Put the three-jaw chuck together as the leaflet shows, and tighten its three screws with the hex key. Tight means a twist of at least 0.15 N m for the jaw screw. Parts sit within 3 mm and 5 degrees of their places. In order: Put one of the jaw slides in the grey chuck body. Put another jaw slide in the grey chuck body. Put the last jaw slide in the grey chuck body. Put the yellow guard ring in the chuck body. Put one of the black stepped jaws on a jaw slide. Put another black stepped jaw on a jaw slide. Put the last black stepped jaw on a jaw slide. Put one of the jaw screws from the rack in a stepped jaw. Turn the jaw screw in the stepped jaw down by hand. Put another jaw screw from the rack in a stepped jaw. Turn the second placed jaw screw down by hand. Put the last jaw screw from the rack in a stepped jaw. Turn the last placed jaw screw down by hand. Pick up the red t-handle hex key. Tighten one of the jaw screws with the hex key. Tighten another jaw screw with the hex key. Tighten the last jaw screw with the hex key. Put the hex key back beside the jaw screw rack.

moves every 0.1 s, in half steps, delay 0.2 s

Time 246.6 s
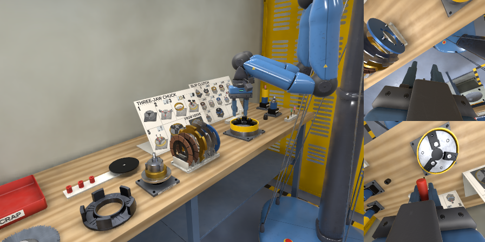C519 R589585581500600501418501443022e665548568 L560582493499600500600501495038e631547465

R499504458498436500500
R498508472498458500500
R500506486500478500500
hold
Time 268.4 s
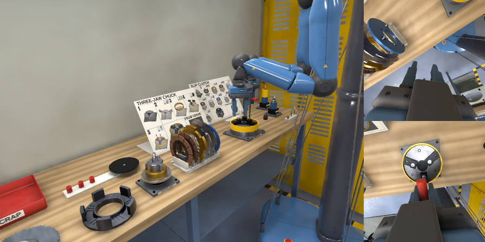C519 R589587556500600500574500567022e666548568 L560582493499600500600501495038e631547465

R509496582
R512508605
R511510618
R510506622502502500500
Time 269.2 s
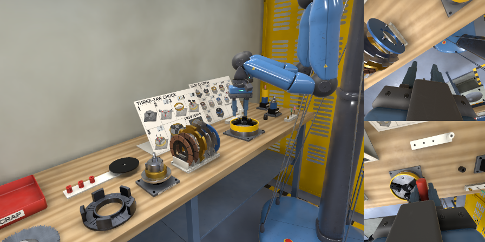C519 R592586595500600499575501566022e665548567 L560582493499600501600501495038e631547465

R510522622
R510524610
R508524592502502500500
R504528562
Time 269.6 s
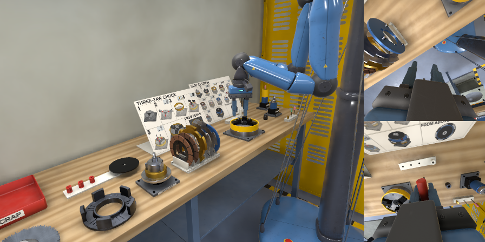C519 R594590621500600499575501566022e657547573 L560582493499600501600501495038e631547465

R502530532
R502520512
hold
hold
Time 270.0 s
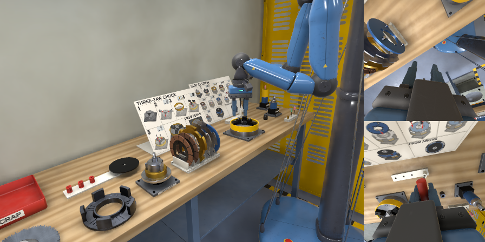C519 R595596633500600500575500566022e653546578 L560582493499600500600501495038e631547465

hold
hold
R502508500
R504518501
R502522502
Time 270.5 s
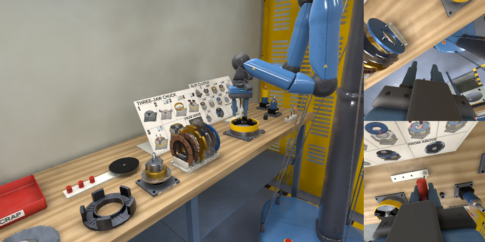C519 R595596633500600500575500566022e653546578 L560582493499600500600501495038e631547465

R502524500
R500532500
R500544500
R500544502
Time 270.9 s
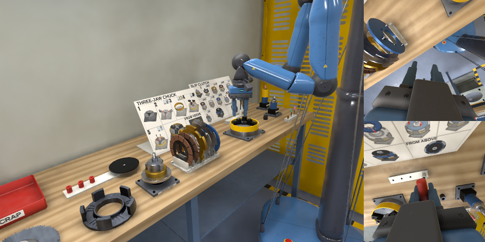C519 R595601633500600500575500566022e653546578 L560582493499600500600501495038e631547465

R500540500
R500530502
R502520502
R500510502
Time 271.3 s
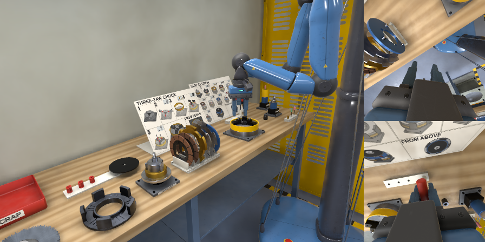C519 R595610633500600499575500566022e653546578 L560582492499600500600501495038e631547465

hold
hold
R500500500500500500500
hold
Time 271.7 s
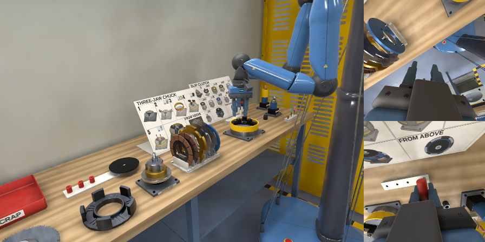C519 R595613633500600500575501566022e653546578 L560582492499600501600501495038e631547465

hold
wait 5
R500500500500500500522
hold
hold
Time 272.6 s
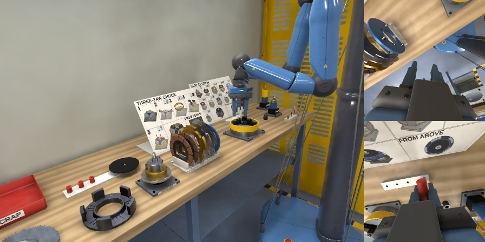C519 R595613633500600499575501566022e653546578 L560582493499600500600501495038e631547465

hold
hold
hold
hold
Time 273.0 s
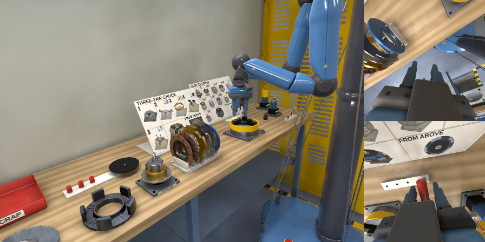C519 R595613633500600499575501566044e653546578 L560582493499600500600501495038e631547465

hold
R498476502502500500526
R500452500
R511438493
R525434479
R549438455
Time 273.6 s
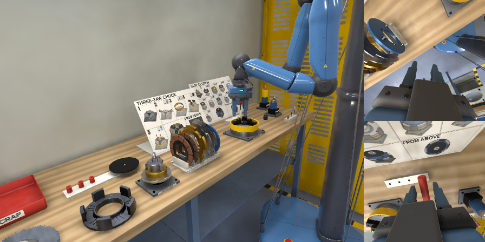C519 R595606633500600500575500566044e653546578 L560582493499600500600501495038e631547465

R568448435
R577456426
R579462423
R570466432
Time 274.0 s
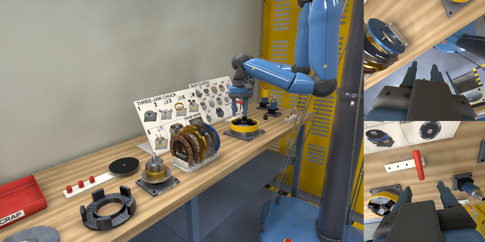C519 R607593622499600501575500566070e662548569 L560582493500600500600501495038e631547465

R557470444
R543476460
R529482472
R514490486
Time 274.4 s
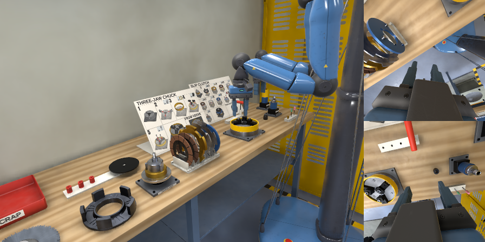C519 R621586608499600501575500566070e677546556 L560582492499600500600501495038e631547465

hold
hold
hold
hold
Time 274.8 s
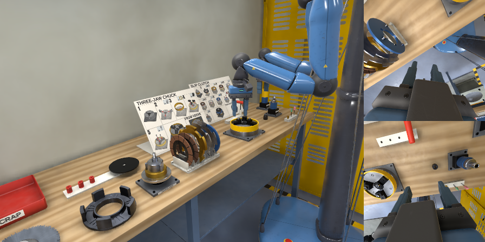C519 R624584606500600500575500566070e680545552 L560582493499600500600501495038e631547465

hold
hold
hold
hold
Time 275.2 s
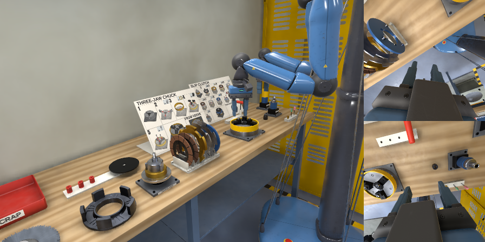C519 R624584606500600500575500566070e680545552 L560582493499600500600501495038e631547465

hold
hold
hold
hold
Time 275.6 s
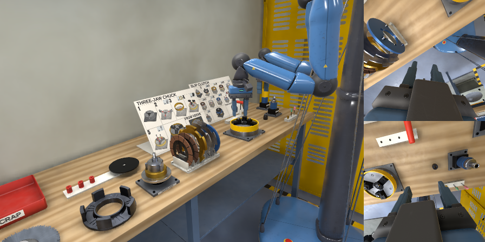C519 R624584606500600500575500566070e680545552 L560582493499600500600501495038e631547465

done
